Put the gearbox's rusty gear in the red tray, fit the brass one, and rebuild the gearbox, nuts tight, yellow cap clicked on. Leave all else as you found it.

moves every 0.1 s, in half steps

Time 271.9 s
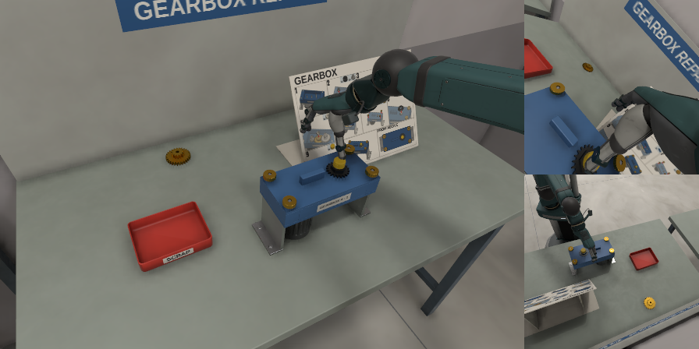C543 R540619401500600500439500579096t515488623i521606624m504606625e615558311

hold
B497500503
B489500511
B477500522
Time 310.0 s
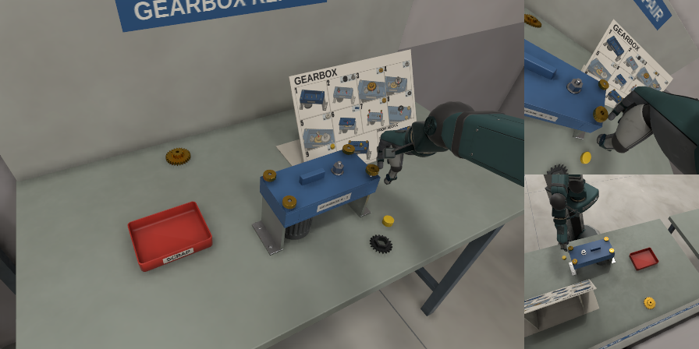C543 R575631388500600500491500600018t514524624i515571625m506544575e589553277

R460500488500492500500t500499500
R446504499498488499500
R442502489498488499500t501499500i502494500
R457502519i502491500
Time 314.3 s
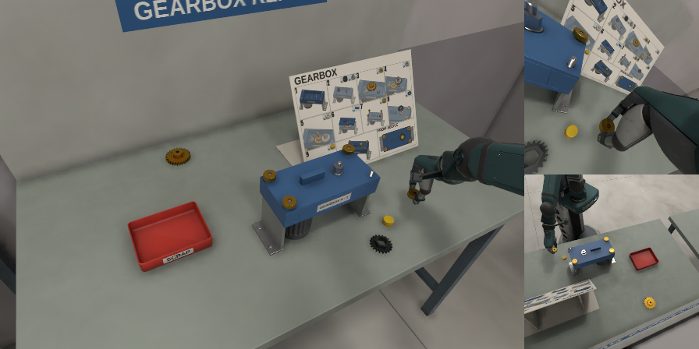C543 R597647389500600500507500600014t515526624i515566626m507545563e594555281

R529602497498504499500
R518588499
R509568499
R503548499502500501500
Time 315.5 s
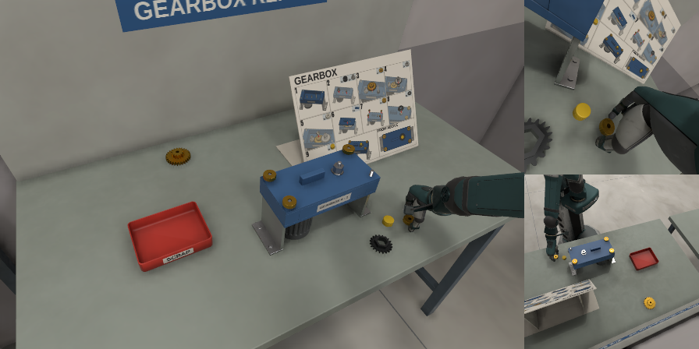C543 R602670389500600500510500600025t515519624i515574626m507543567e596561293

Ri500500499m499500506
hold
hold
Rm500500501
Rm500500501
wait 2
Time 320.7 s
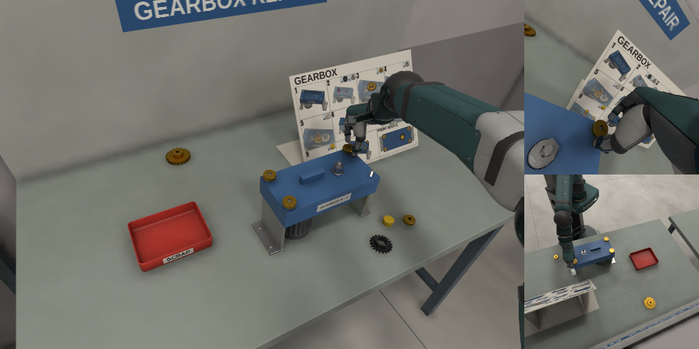C543 R561632415500600500484500599026t519516625i515571625m506543574e584567301

R519500439t496507499
R488496450501496498500t499502500
R460500488500492500500t501500500
R443504496498490499500
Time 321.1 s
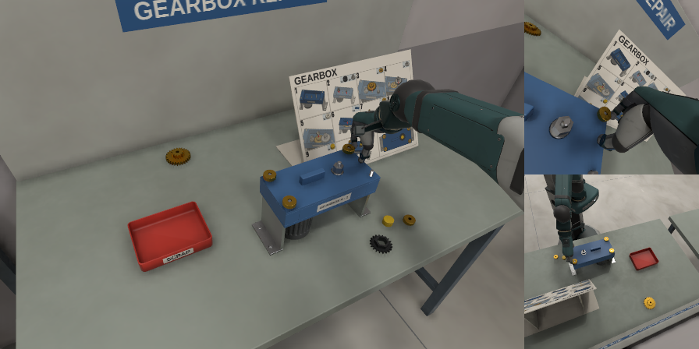C543 R563632408500600501484499599022t514523624i514576626m506543574e585562294

R436502487498488499500i502495500
R451502519i503489499
R475502561i502491499
R512504550500504500500i500498500
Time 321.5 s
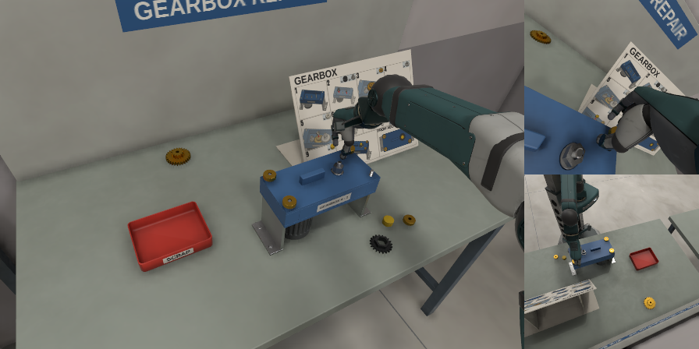C543 R553632411500600500479500598020t515523624i516571625m506543574e581566300

R543500511502508501500i499501500
R556494501502510501500
R556498510500508500500t494501500
R541500480t493506499
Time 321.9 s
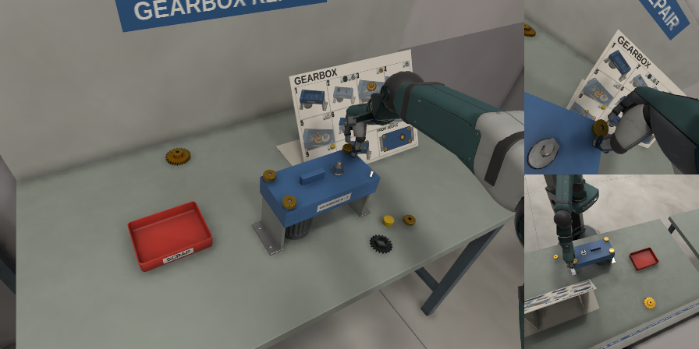C543 R563632416500600500485500599025t518517625i515571625m506543574e584567301

R518500440t495507499
R486496449502496501500t498502500
R459498485500492500500t501500500
R443502496498490499500i501498500
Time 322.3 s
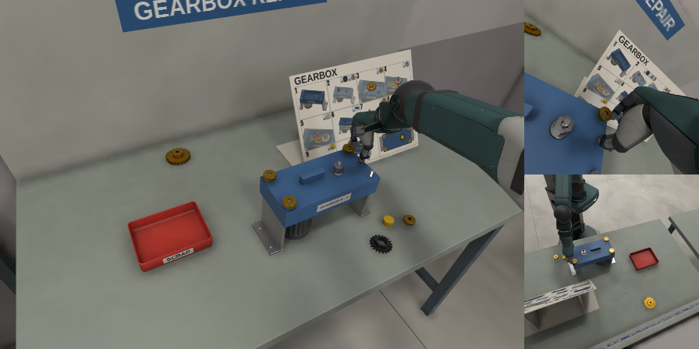C543 R564632408500600501485499599021t514523624i514575625m506543574e585562294

R436502487498490499500
R452500517i503488500
R476500559i502491499
R512504550500504500500i500498500
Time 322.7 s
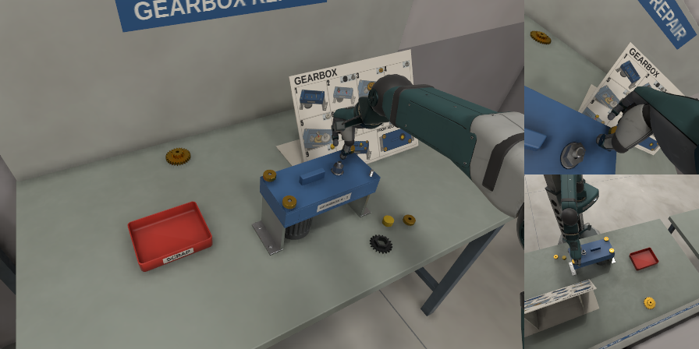C543 R553632413500600500479500598019t515522624i516570625m506543574e581566300

R541500515500508500500i499501500
R556494506502508501500t498500500i499502500
R556498512502508501500t494501500
R543500479500506500500t494507499
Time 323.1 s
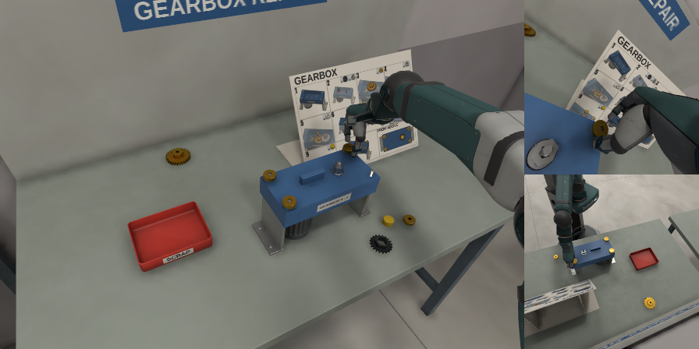C543 R563632416500600500485500599026t517516625i515571625m506543574e584567301

R523500438t496508499
R488496450501496498500t499503500
R458500487500492500500t500501500
R443504496498490499500t501499500
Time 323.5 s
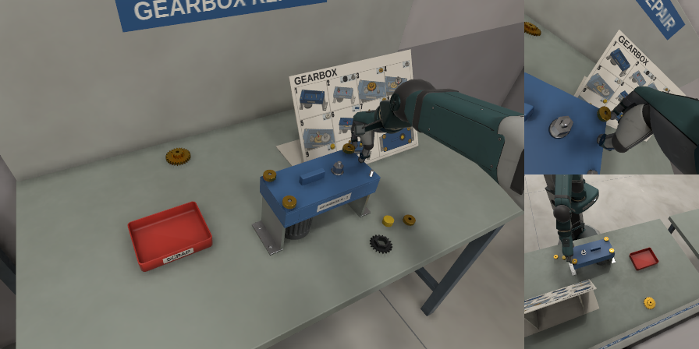C543 R563632408500600500484500599021t514523624i514576625m506543574e585562294

R437502478498488499500
R458500476i502489500
R484500491i502488499
R497502501i500497500
